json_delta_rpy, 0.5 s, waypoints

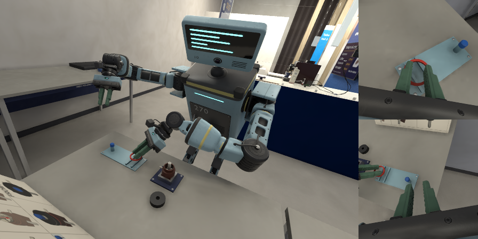R 573 -313 197, 53 41 -74, 60 -80 -1, 19. L 586 -86 50, 62 -41 -67, -56 -83 -1, 22. Base. Camera 947 310 486, -77 -46 -44, -57 81 13

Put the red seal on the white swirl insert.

{"right": {"position": {"x": 0.1, "y": 1.1, "z": -0.2}}, "left": {"position": {"x": -17.4, "y": 117.2, "z": 64.2}, "rotation": {"roll": 5.2, "pitch": 7.8, "yaw": 0.5}, "grip": 0.22}, "base": {"forward": 0.1, "left": 0.0, "turn_left": 0.0}}
